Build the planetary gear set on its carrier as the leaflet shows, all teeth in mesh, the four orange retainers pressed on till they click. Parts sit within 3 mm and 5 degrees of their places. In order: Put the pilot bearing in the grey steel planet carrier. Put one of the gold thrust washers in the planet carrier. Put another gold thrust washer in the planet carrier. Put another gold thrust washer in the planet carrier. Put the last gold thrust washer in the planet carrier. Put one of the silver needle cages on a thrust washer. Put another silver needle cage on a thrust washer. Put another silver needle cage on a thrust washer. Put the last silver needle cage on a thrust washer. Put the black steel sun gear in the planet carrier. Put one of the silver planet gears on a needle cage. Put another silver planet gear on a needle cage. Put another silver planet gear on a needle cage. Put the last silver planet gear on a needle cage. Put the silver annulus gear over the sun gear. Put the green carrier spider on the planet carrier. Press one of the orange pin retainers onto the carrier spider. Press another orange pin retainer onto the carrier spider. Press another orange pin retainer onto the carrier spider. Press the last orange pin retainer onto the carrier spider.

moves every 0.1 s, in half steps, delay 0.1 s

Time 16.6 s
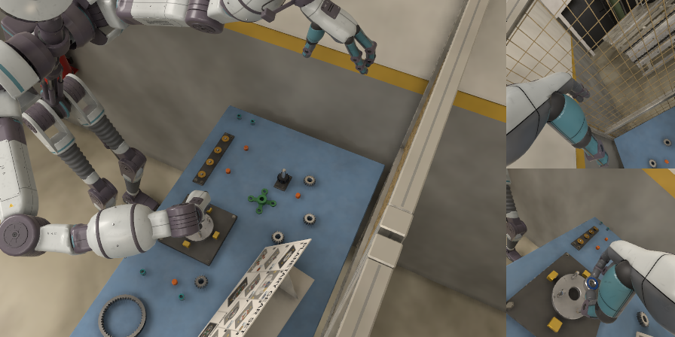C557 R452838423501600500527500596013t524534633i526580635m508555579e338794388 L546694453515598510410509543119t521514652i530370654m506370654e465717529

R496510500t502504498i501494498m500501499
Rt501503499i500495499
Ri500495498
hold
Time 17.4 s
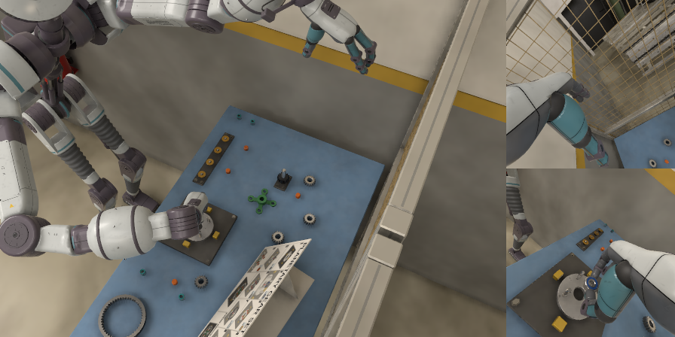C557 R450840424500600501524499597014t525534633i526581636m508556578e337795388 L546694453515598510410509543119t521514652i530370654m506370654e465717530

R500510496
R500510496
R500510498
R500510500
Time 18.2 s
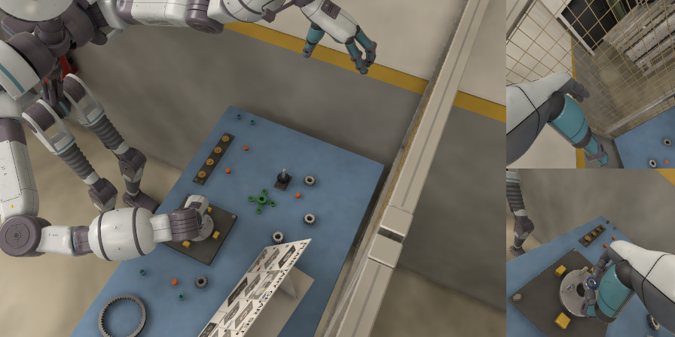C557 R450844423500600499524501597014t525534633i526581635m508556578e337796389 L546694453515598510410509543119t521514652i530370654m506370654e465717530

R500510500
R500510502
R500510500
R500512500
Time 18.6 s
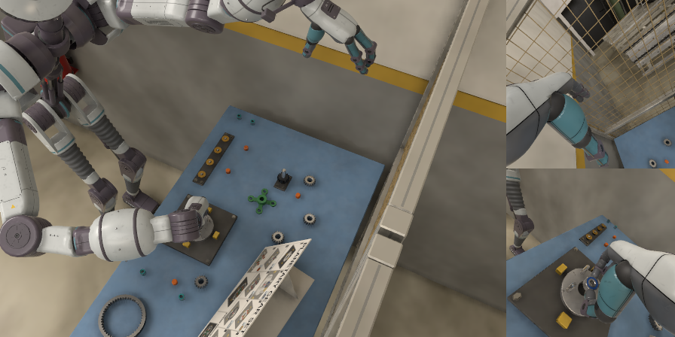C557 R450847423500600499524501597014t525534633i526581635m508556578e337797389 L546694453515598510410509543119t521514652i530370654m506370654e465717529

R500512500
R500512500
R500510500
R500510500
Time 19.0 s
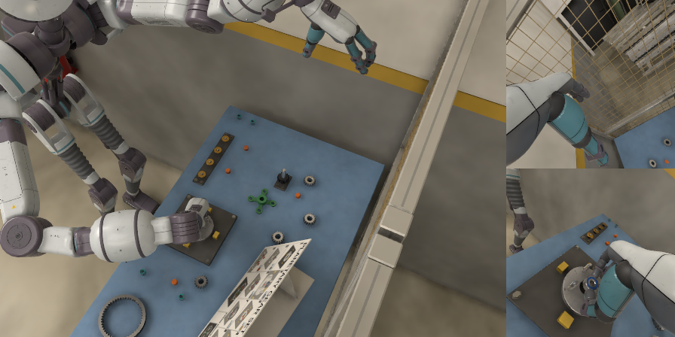C557 R450849423500600499524501597014t525534633i526581635m508556578e337798389 L546694453515598510410509543119t521514652i530370654m506370654e465717530

R500510500
R500512500
R500512500
R500510500
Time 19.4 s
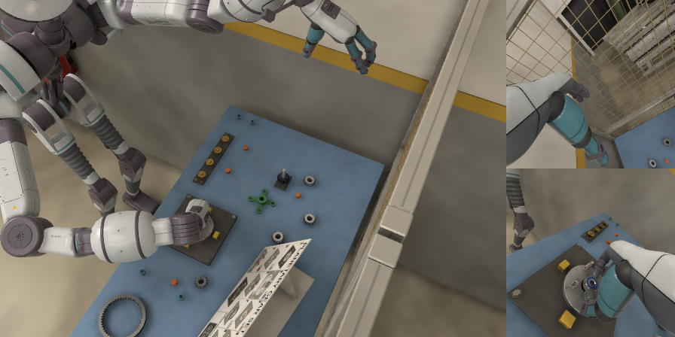C557 R450851423500600499524501597014t525534633i526581635m508556578e337799390 L546694453515598510410509543119t521514652i530370654m506370654e465717530

R500508500t499504498i501493497m500500501
R500508498t499506498i501492497
Ri502491496
R502502500t500507497
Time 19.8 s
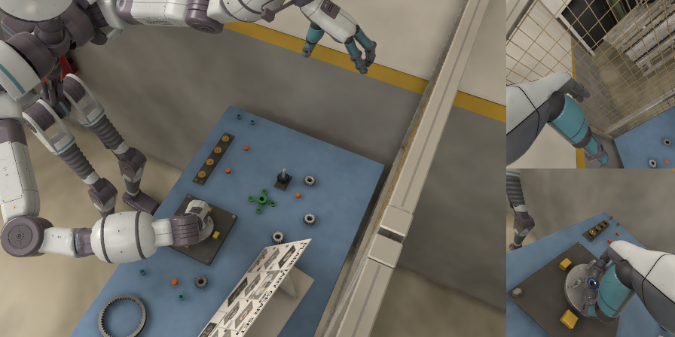C557 R450853423500600499524501597014t524534633i526581635m508556579e337800390 L545694453515598510410509543119t521514652i530370654m506370654e465717529

Ri502490496
Rt501508497i502489496
hold
Rt500504498i500495498
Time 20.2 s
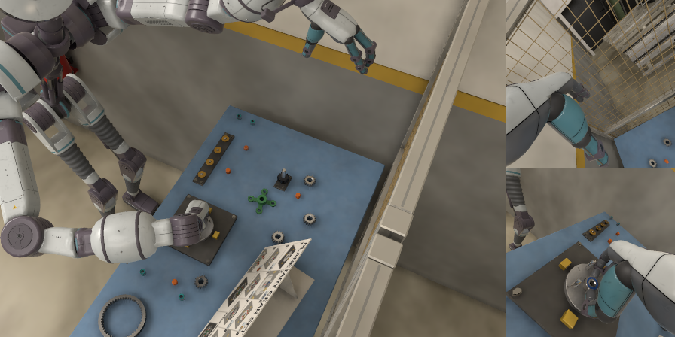C557 R450853423500600499524501597014t524534633i527580635m508556579e337800390 L545694453515598510410509543119t521514652i530370654m506370654e465717529

R502498500t500500499i499500500
Rt500499500i500501500
hold
R500496500t500499500i500500499
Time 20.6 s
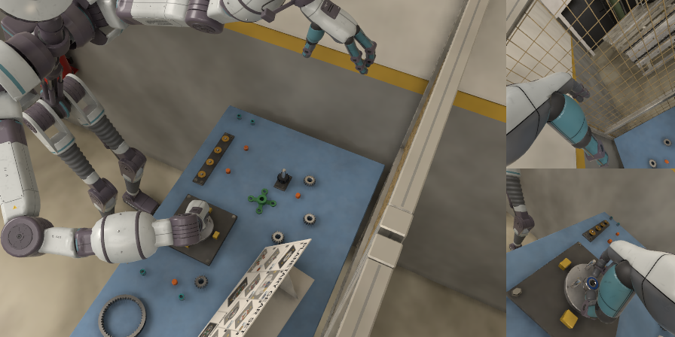C557 R450853423500600499524501597016t524533633i526582636m508556579e337800390 L546694453515598510410509543119t521514652i530370654m506370654e465717529

R498492500t500498500i500501499e500490496
R498488502502500502500t500499500i499500500m500498507
R498488502t500504499i500496499m500498513
R496490502t501507498i501494498m500499507
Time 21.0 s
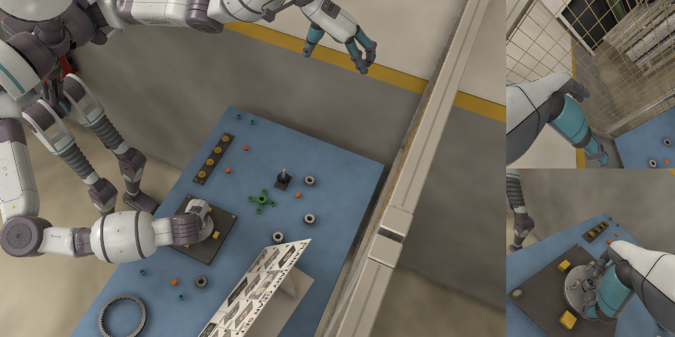C557 R450851423500600500524500597017t524532633i526583635m508555583e337799390 L546694453515598510410509543119t521514652i530370654m506370654e465717530

R496488500t501500500i500500501m500500502
R498488500t500500501i500499501m500500504
Rt500503501i500497501
R500496502t500508500
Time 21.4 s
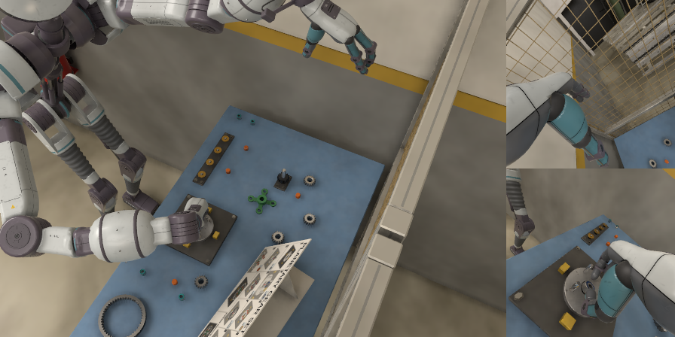C557 R449849423499600500524500597011t524535633i526579635m508554591e337798389 L546694453515598510410509543119t521514652i530370654m506370654e465717530

R500500502t500504500i501495500
R500502500t500503500i501495500
R500506500
R500508500t500502500i500498500
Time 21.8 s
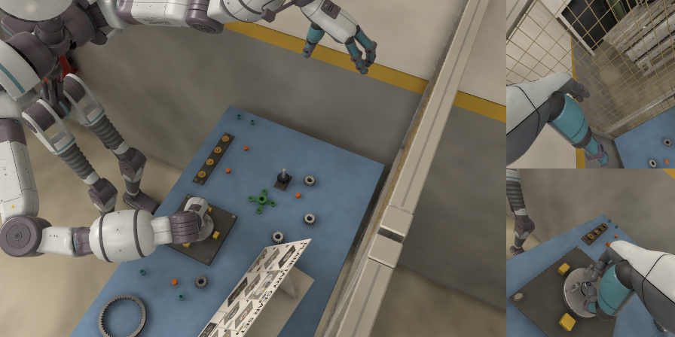C557 R449849423499600500524500597002t524541633i527573635m508554593e337798389 L546694453515598510410509543119t521514652i530370654m506370654e465717530

R500510500t500503500
R500512500t500500499i500499500
R500514500t500503499i501495498m500500497
R500516500t501506498i502491496m500499496
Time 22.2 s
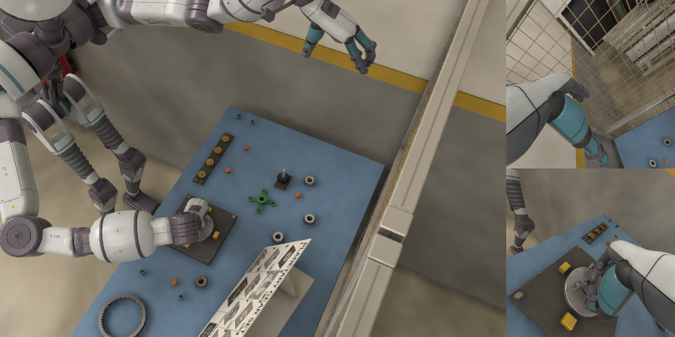C557 R449850423499600500524500597000t524543631i527571635m508554593e337799390 L545694453515598510410509543119t521514652i530370654m506370654e465717530

R500516500t501508498i501491496m500500496
R502500500t500500502i499505502m500501503
Rt499498504m500500503
Rm500500503
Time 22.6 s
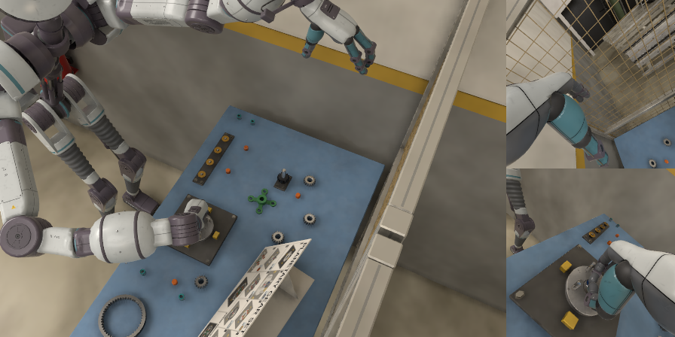C557 R449851423499600500524500597000t524547631i528568634m509554591e336799390 L545694453515598510410509543119t521514652i530370654m506370654e465717529

Rt500498502m500500501
hold
hold
R498494500t500495501i499503500
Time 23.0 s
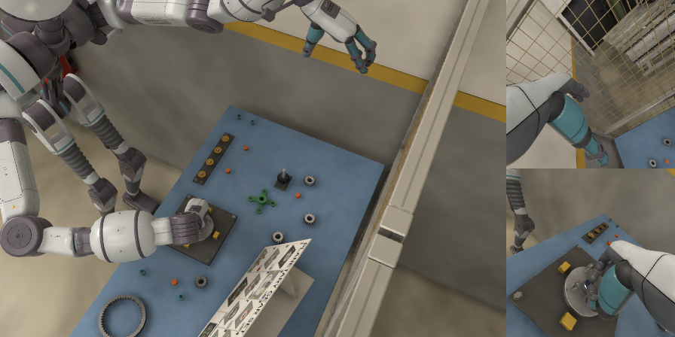C557 R449850423499600500524500597000t524545633i527572635m509554593e337799390 L545694453515598510410509543119t521514652i530370654m506370654e465717530

R498486502t500491501i499506500
R498486500t500488501i499509500
Rt500490501i499510500
Rt500490501i499511500
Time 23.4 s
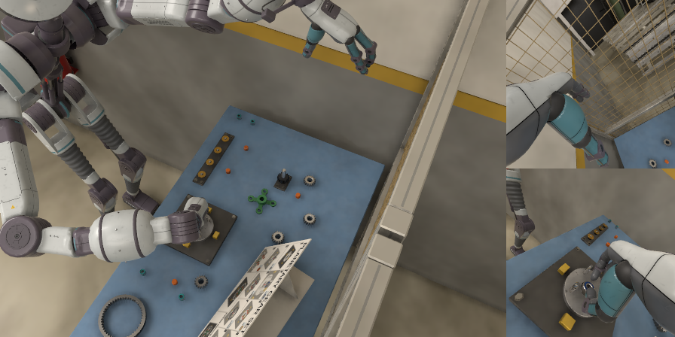C557 R449848423499600500524500597011t524535634i526580635m509554593e336798389 L546694453515598510410509543119t521514652i530370654m506370654e465717530

Ri499508500
Rt500496499
hold
hold
hold
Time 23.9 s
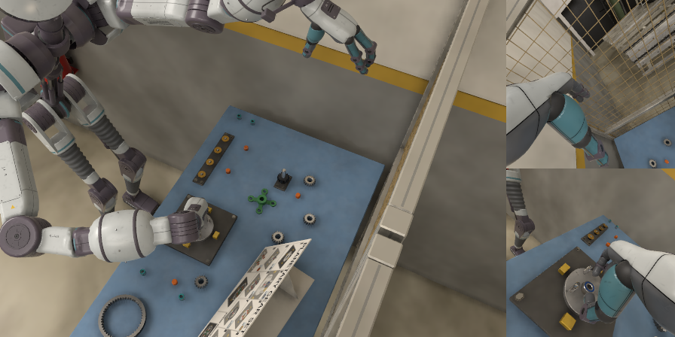C557 R449848423499600500524500597024t524527634i525589635m509554593e336798389 L546694453515598510410509543119t521514652i530370654m506370654e465717530

R500498500
R500496500
R500494500
R500492500
R500490500
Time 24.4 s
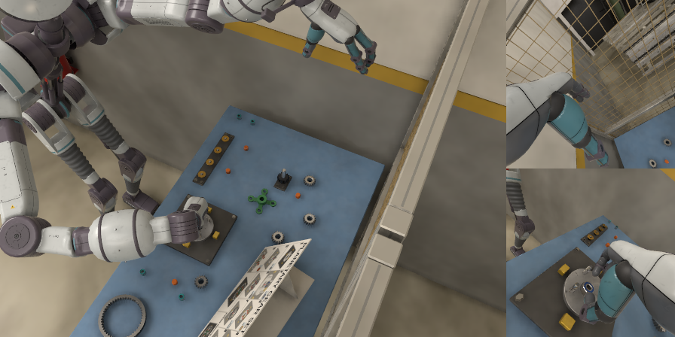C557 R449847423499600500524500597024t524527634i525589635m509554593e336798389 L546694453515598510410509543119t521514652i530370654m506370654e465717530

R500490500
R500490500
R500488500
R500488500
